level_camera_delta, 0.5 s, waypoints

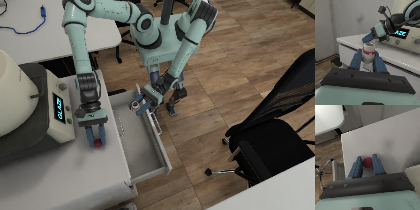R -195 621 216, 16 65 -74, -98 0 -20, 31. L -65 613 360, -69 0 -73, -73 0 69, 34. Camera 1496, 4 85 53, 100 -5 0

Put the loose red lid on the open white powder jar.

R506476507500494500469 L500500500500500500490
